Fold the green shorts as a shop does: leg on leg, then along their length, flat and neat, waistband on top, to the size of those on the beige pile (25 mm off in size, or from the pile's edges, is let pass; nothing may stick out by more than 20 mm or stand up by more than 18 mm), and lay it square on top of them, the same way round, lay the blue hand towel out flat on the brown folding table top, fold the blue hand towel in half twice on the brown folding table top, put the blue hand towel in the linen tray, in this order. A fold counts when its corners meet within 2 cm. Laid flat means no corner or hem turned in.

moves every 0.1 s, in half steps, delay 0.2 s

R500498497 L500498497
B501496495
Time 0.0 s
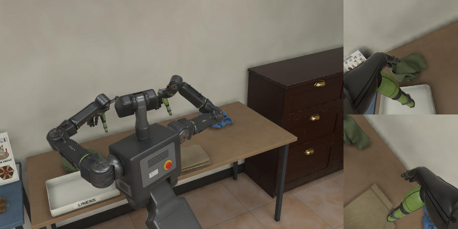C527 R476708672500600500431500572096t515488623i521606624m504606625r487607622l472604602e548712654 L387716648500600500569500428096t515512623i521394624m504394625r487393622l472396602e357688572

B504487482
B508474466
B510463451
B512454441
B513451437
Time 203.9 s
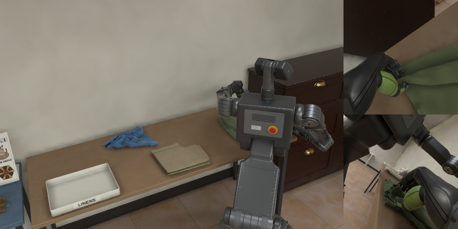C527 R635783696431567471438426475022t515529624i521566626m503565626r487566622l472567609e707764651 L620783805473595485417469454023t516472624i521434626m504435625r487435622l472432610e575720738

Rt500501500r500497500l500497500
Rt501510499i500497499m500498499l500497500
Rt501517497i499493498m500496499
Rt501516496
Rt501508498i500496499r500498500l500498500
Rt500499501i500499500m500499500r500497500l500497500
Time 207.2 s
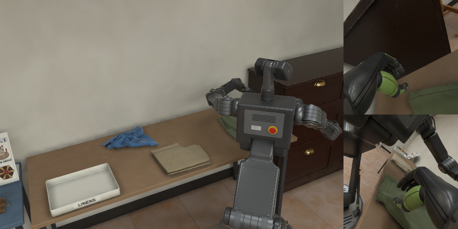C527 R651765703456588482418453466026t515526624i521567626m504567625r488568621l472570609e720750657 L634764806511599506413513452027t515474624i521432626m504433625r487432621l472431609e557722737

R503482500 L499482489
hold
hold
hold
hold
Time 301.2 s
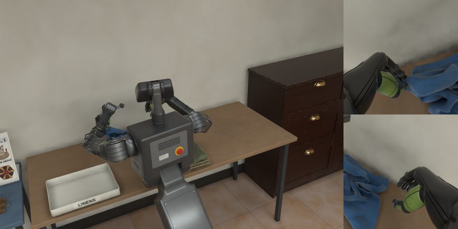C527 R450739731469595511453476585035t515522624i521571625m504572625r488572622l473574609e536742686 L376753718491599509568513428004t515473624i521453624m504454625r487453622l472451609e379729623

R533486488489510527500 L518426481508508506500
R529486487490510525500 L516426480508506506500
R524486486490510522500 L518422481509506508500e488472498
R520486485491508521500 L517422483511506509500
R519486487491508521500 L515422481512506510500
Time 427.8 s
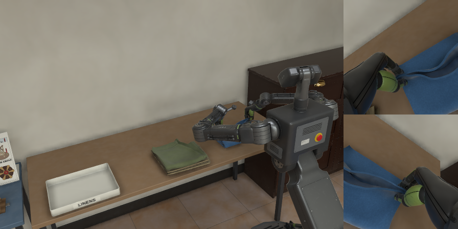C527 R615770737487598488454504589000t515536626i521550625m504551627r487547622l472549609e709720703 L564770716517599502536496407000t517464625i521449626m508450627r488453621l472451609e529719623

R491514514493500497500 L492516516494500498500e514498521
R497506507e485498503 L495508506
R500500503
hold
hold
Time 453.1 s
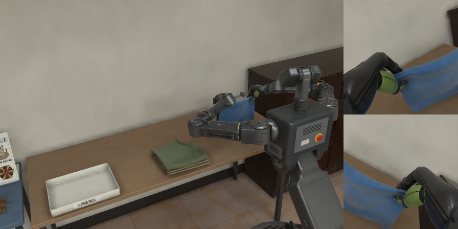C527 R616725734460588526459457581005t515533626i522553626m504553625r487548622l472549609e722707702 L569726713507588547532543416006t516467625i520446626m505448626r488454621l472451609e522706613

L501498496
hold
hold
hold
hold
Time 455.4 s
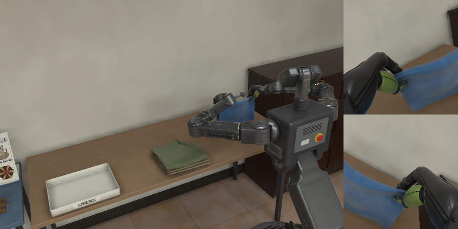C527 R616725734460588526459457581005t515533626i522553626m504553625r487548622l472549609e722707702 L569726712507588547532543416006t516467625i520446626m505448626r488454621l472451609e522706613

B500511500
B500516500
B500520500
B501524500
B501528500
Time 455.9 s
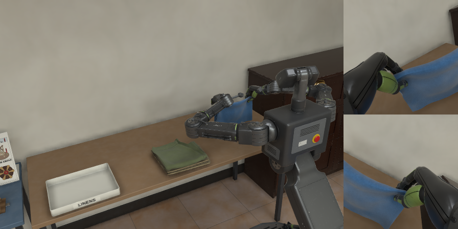C527 R611725731460588526459457581005t515533626i522553626m504553625r487548622l472549609e718707700 L564726710507588547532543416006t516467625i520446626m505448626r488454621l472451609e517706611

B500532500
B500536500
B501540500
B501543500
B500546500
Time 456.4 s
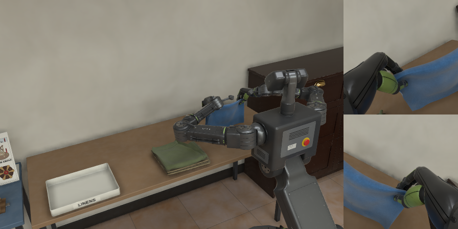C527 R595725724460588526459457581005t515533626i522553626m504553625r487548622l472549609e703707693 L549726703507588547532543416006t516467625i520446626m505448626r488454621l472451609e503706605

B500550500
B501553500
B501555500
B501558501
B501560501
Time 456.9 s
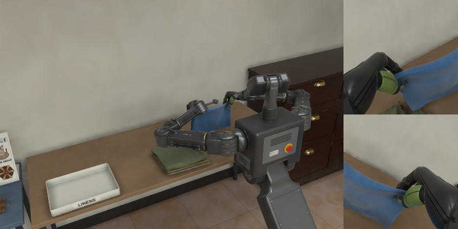C527 R571725713460588526459457581005t515533626i522553626m504553625r487548622l472549609e679707683 L524726692507588547532543416006t516467625i520446626m505448626r488454621l472451609e479706594

B501562500
B501564500
B501566500
B501567500
B501569500
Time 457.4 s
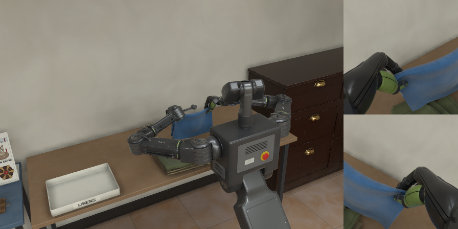C527 R539725700460588526459457580005t515533626i522553626m504553625r487548622l472549609e648707670 L492726678507588547533543416006t516467625i520446626m505448626r488454621l472451609e448706581

B501570500
B501570500
B500570500
B500570500
B501570500
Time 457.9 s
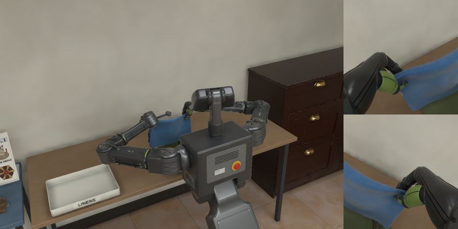C527 R504725684460588526459457581005t515533626i522553626m504553625r487548622l472549609e614707654 L457726663507588547533543416006t516467625i520446626m505448626r488454621l472451609e413706565

B501569500
R500498500 B501569500
B501569500
L500498497 B501567500
B501565500
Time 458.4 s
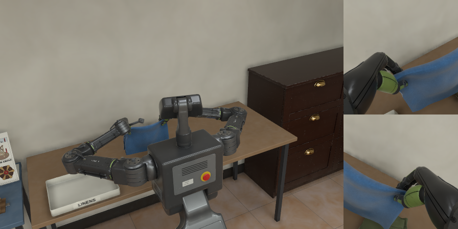C527 R469725669460588526459457581005t515533626i522553626m504553625r487548622l472549609e579707638 L422726647507588547533543416006t516467625i520446626m505448626r488454621l472451609e378706549

B501564500
B501561501
B501560501
B501557500
B500555500
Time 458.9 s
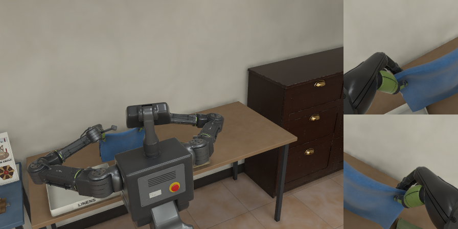C527 R436725654460588526459457580005t515533626i522553626m504553625r487548622l472549609e546707624 L390726633507588547533543416006t516467625i520446626m505448626r488454621l472451609e345706535

B500552500
B501548500
B501545500
B501542500
B500538500
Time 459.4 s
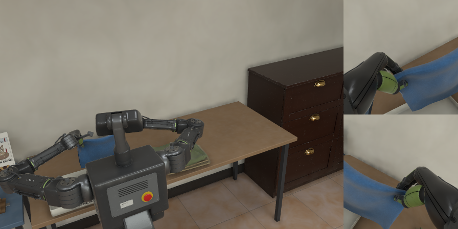C527 R410725642460588526459457580005t515533626i522553626m504553625r487548622l472549609e519707612 L363726621507588547533543416006t516467625i520446626m505448626r488454621l472451609e319706523

B500534500
B500531500
B501527500
B501523500
B500518500
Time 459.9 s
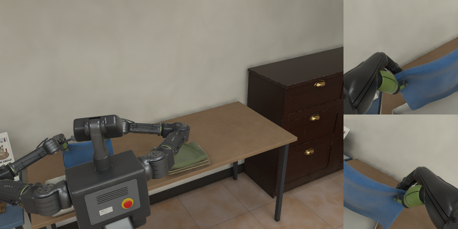C527 R392725634460588526459457580005t515533626i522553626m504553625r487548622l472549609e500707604 L346726613507588547533543416006t516467625i520446626m505448626r488454621l472451609e300706515

B500514500
B500510500
B500506500
hold
hold
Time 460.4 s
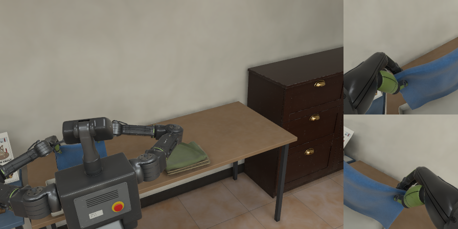C527 R385725631460588526459457580005t515533626i522553626m504553625r487548622l472549609e492707600 L338726610507588547533543416006t516467625i520446626m505448626r488454621l472451609e291706511

hold
hold
hold
hold
hold
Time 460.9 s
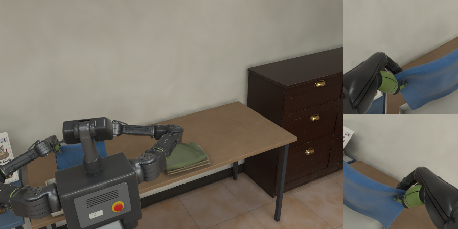C527 R385725631460588526459457580005t515533626i522553626m504553625r487548622l472549609e491707600 L338726610507588547533543416006t516467625i520446626m505448626r488454621l472451609e291706511

hold
hold
hold
hold
hold
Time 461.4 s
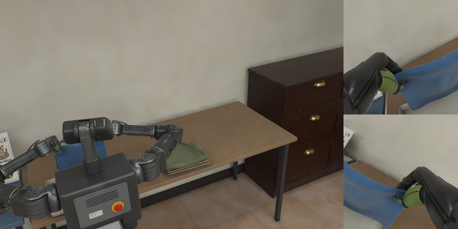C527 R385725631460588526459457580005t515533626i522553626m504553625r487548622l472549609e491707600 L338726610507588547533543416006t516467625i520446626m505448626r488454621l472451609e291706511

hold
hold
hold
hold
hold
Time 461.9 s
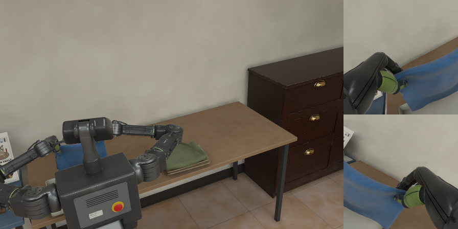C527 R385725631460588526459457580005t515533626i522553626m504553625r487548622l472549609e491707600 L338726610507588547533543416006t516467625i520446626m505448626r488454621l472451609e291706511

hold
hold
hold
hold
hold
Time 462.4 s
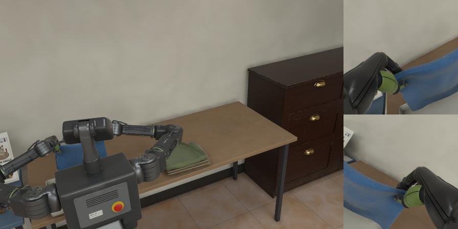C527 R385725631460588526459457580005t515533626i522553626m504553625r487548622l472549609e491707600 L338726610507588547533543416006t516467625i520446626m505448626r488454621l472451609e291706511

hold
hold
hold
hold
hold
hold
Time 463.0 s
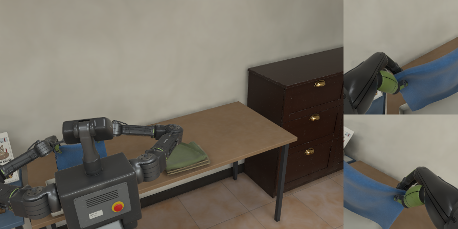C527 R385725631460588526459457580005t515533626i522553626m504553625r487548622l472549609e491707600 L338726610507588547533543416006t516467625i520446626m505448626r488454621l472451609e291706511

hold
hold
R497498503 L495498503
R491500508 L490500510
R484502513502500501500 L485500516502500501500
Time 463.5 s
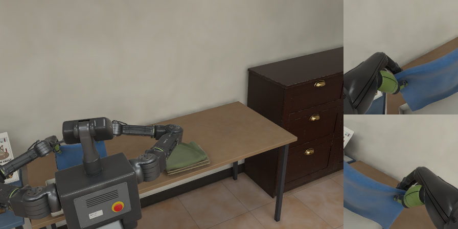C527 R385725632460588526459457580005t515533626i522553626m504553625r487548622l472549609e491707600 L338726610507588547533543416006t516467625i520446626m505448626r488454621l472451609e291706511

R482502516 L480500522
R478502521504500501500 L480502525503500500500
R477504522 L480502525503500500500
R478506524503502500500 L477502525504500501500
R478506524504502501500 L477504525
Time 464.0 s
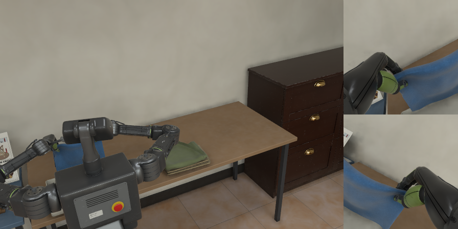C527 R380726637459587528459455579005t515533626i522553626m504553625r487548622l472549609e487709601 L333727616506587549532544416006t516467625i520446626m505448626r488454621l472451609e291707511

R478508524 L477508522503500500500
R478510524502500501500 L477510522503500500500
R477512522503500503500 L475510524503500503500e504502508
R478514521e476506504 L474512525503500503500
R477516522502500501500 L475512521
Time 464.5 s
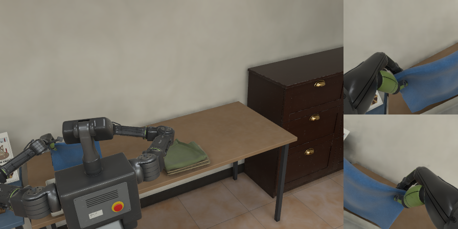C527 R373729644459586530460453579005t515533626i522553626m504553625r487548622l472549609e480711603 L326729624506586551532547417006t516467625i520446626m505448626r488454621l472451609e292709513

R479512526503500503500 L479514519503500500500
R481518523 L482518519504500501500
R484520520502500501500 L485522519
R487526516504500501500 L487526516
R490530512 L491530511502500501500
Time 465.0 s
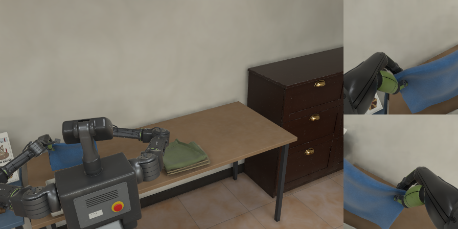C527 R367735651458585532460451578005t515533626i522553626m504553625r487548622l472549609e474714603 L320734630505585553531549419006t516467625i520446626m505448626r488454621l472451609e293711514

R495534503 L497534503503500503500
R499532494503500503500 L499534494504498501500
R507530485e507520495 L506532487
R512528479503500503500 L510528482502500501500
R516524474 L513522474503500503500
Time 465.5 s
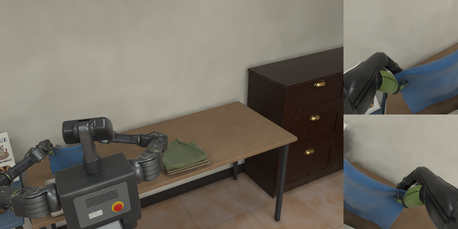C527 R365744652457583534461449576005t515533626i522553626m504553625r487548622l472549609e472720603 L318744632504584555531551420006t516467625i520446626m505448626r488454621l472451609e294717515

R517518470502500501500 L515516469
R518512468 L515514466503500500500e494510479
R516512467503500500500 L515514466
R516514467 L515516466502500501500
R516518467502500501500 L515516469
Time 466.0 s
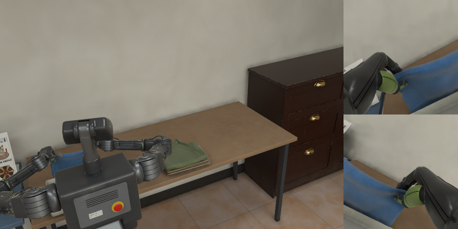C527 R369749646456582535461447575005t515533626i522553626m504553625r487548622l472549609e477725601 L321749625503582557530553421006t516467625i520445626m505448626r488454621l472451609e293722510

R512518469502500501500e512512492 L514518470502500501500
R512518469 L515520469
R512520469502500501500 L515518469502500501500
R511522468 L514518467
R511520470502500501500 L513516472503500500500
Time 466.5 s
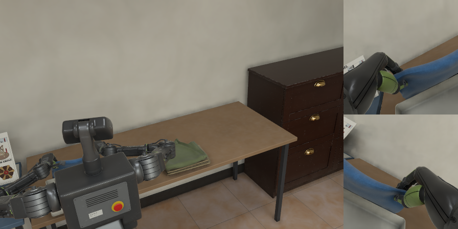C527 R372755637455581537462445574005t516533626i522554626m504553626r487548622l472549609e481729598 L325755616502582558530555422006t516467625i520445627m505448626r488454621l472451609e292726503

R510516475 L510514478503500500500
R509514479 L510514482
R509510486 L507510485
R506504492502500501500 Lt503463483
R503500497
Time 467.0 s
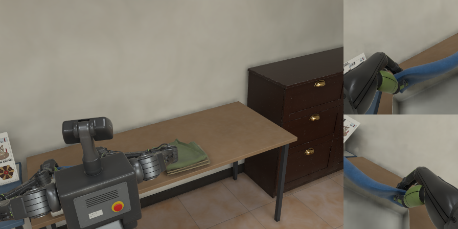C527 R375760630455581538462444574005t516533626i522554626m504553626r487548622l472549609e484734595 L328760610502581559530556423006t516467625i520445627m505448626r488454621l472451609e292730498

L501498498
Lm500512494
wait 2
R503496497 L501498498502500501500
hold
R503496497
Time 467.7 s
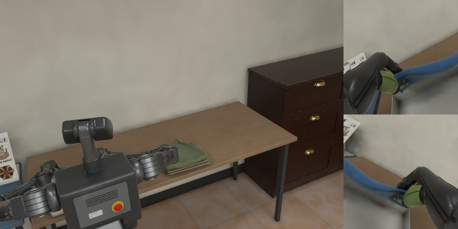C527 R375761630454580538462443573005t516533626i522554626m504553626r487548622l472549609e484734595 L328760609502581559530556423006t516467625i520445627m506448626r488454621l472451609e292730498

hold
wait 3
R504502495e500496503 L502500494
R506504489 L506506489
R508508484 L508512484
R509512479503500500500 L510512482502500501500
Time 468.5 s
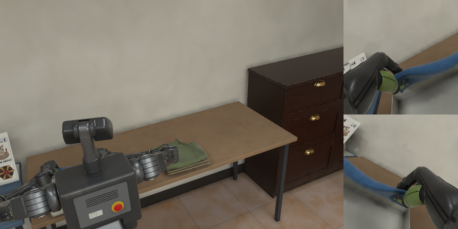C527 R376761629454580538462443573005t516533626i522554626m504553626r487548622l472549609e485734595 L328760609502580560529557423006t516467625i520445627m506448626r488453621l472451609e292731497

R510516478 L510514478
R512516479502500501500 L512516476e500506487
R512516479502500501500 L513518477503500500500
R512516479502500501500 L513520477
R511520480502500501500 L510520478502500501500
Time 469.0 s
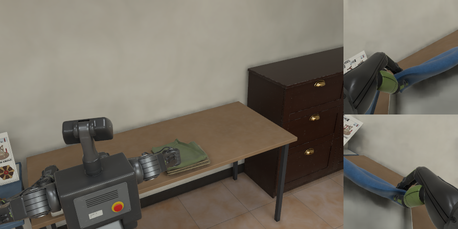C527 R378765624454580540462442572005t516533626i522554626m504553626r487548622l472549609e487737593 L331765604501580560529557423006t516467625i520445627m506448626r488453621l472451609e293733494

R511520480 L508518478
R509520479502500501500 L509520479502500501500
R509518479 L511520480
R508516481e504506495 L510518482
R508516484 L508514484
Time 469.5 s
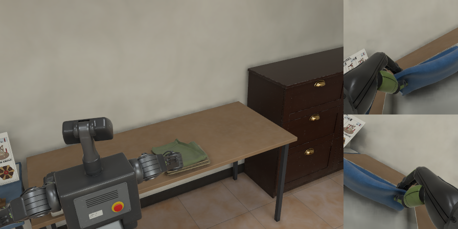C527 R381771619453579541463441572005t516533626i522554626m504553626r487548622l472549609e489741590 L333771598500579562529559425006t516467625i520445627m506447627r488453621l472451609e294737490

R506512487 L507512488
R504510488 L508510491
R503504493
hold
hold
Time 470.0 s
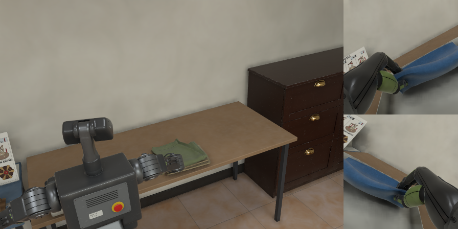C527 R382775615453578541463441571005t516533626i522554626m504553626r487548622l472549609e490743588 L335775595500579562529559425006t516467625i520445627m506447627r488453621l472451609e295740487

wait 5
R503502497 L504502495
R503506493 L505506491
R504510488 L506510487e499500494
R504512485 L504512485
R510516482 L504514485
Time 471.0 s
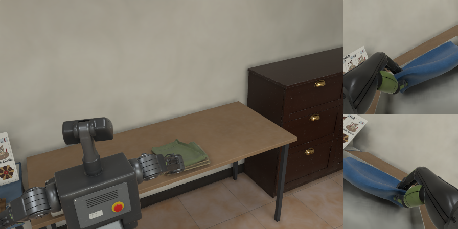C527 R383776614453579541463441572005t516533626i522554626m504553626r487548622l472549609e491744587 L336776594500579562529559424006t516467625i520445627m506447627r488453621l472451609e295740487

R511518480 L505518484
R511514480 L508516481
R510514482 L511512480
R510512482 L510510482
R510510482 L508508484
